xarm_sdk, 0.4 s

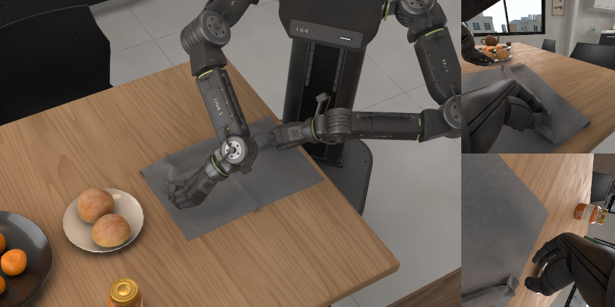R 640 -242 44, -25 -76 -60, 94 -4 -34, 25, tips 13 21 104, 18 57 106, 3 58 105, -11 58 102, -23 60 92. L 366 -70 28, -47 -45 -76, -60 79 -10, 0, tips 13 -34 106, 19 -45 106, 3 -40 105, -10 -38 103, -23 -40 92. Camera 1754 118 1490, -65 -14 -74, -26 97 4
right.set_servo_cartesian([640.0, -242.4, 44.1, -150.5, 46.2, 110.0])
right.set_gripper_position(259)
right.move_thumb(12.7, 20.6, 104.3)
right.move_index(17.6, 57.5, 105.5)
right.move_middle(2.9, 58.0, 105.2)
right.move_ring(-10.6, 58.3, 102.2)
right.move_little(-22.8, 60.0, 92.1)
left.set_servo_cartesian([365.7, -70.2, 28.2, -172.4, -40.0, -147.8])
left.set_gripper_position(0)
left.move_thumb(13.3, -34.2, 105.5)
left.move_index(18.6, -45.2, 106.4)
left.move_middle(3.1, -40.5, 105.3)
left.move_ring(-10.3, -38.3, 102.5)
left.move_little(-23.2, -39.8, 92.2)

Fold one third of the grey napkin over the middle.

right.set_servo_cartesian([647.5, -231.5, 55.5, -164.0, 33.4, 88.9])
right.move_thumb(12.6, 21.0, 104.4)
right.move_index(17.6, 57.6, 105.5)
right.move_middle(2.9, 58.2, 105.3)
right.move_ring(-10.2, 58.3, 102.2)
right.move_little(-22.8, 60.2, 92.1)
left.set_servo_cartesian([365.7, -70.4, 28.2, -172.4, -40.0, -147.8])
left.set_gripper_position(2)
left.move_thumb(13.9, -50.5, 99.6)
left.move_index(17.1, -34.9, 102.5)
left.move_middle(3.7, -36.1, 103.0)
left.move_ring(-10.3, -39.0, 102.5)
left.move_little(-23.1, -40.2, 92.1)
